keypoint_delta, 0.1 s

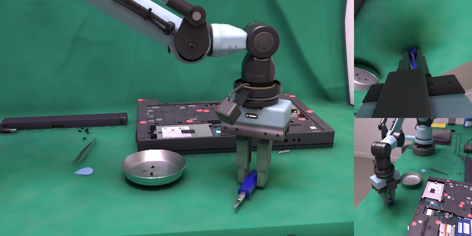R 115 319 607, 0 100 0, 91 0 -42, 19. Camera 337, -1 34 94, 100 2 0

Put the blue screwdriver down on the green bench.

R500500500482500509518500492
